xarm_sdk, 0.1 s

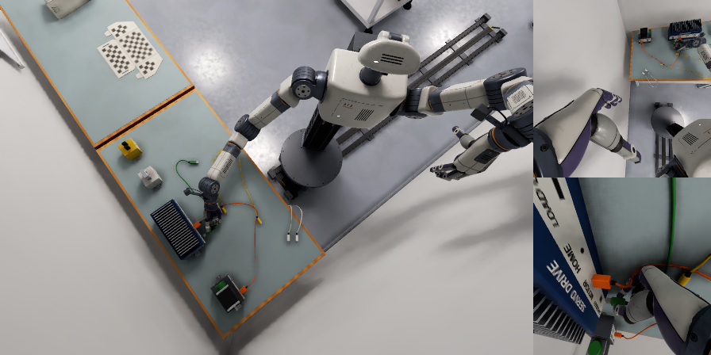R 673 -522 39, 98 15 -12, -13 5 -99, 4, tips 14 31 124, 17 56 126, 7 44 65, -10 43 57, -22 41 52. L 385 154 721, -48 -8 -87, -87 16 46, 96, tips 15 12 123, 21 -106 124, 4 -106 125, -13 -107 122, -28 -104 102. Base. Camera 730 -309 1450, -24 1 -97, -17 98 5
right.set_servo_cartesian([672.6, -521.9, 39.3, -96.7, 4.0, -81.8])
right.set_gripper_position(32)
right.move_thumb(14.2, 31.4, 124.4)
right.move_index(16.5, 55.8, 125.7)
right.move_middle(6.8, 44.3, 64.9)
right.move_ring(-9.9, 42.7, 57.2)
right.move_little(-21.7, 41.0, 52.1)
left.set_servo_cartesian([384.9, 154.0, 720.9, 152.1, -8.4, -95.8])
left.set_gripper_position(850)
left.move_thumb(15.1, 12.0, 123.1)
left.move_index(21.1, -105.7, 124.2)
left.move_middle(4.0, -106.2, 125.3)
left.move_ring(-12.5, -106.9, 121.5)
left.move_little(-28.1, -104.4, 102.2)
base.move(0.0, 0.0, 0.0)

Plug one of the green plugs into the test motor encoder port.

right.set_servo_cartesian([679.1, -528.0, 39.2, -96.9, 5.6, -81.8])
right.set_gripper_position(0)
right.move_thumb(15.6, 39.3, 122.3)
right.move_index(17.6, 47.7, 122.9)
right.move_middle(6.8, 44.3, 65.1)
right.move_ring(-10.8, 42.5, 56.4)
right.move_little(-21.3, 41.0, 52.2)
left.set_servo_cartesian([385.5, 153.8, 720.7, 152.1, -8.4, -95.8])
